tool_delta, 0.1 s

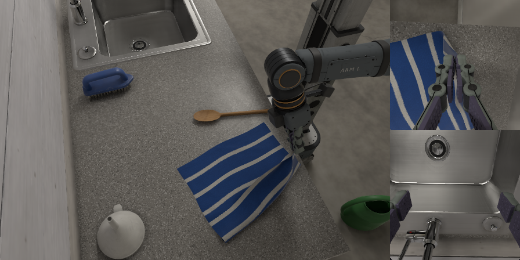R -238 605 1007, 0 100 0, 28 0 -96, 106. L 245 639 374, 32 92 -21, 31 -31 -90, 2. Camera 765, 0 84 55, 100 0 0

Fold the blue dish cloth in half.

R500500500500500500501 L501490500500498496498
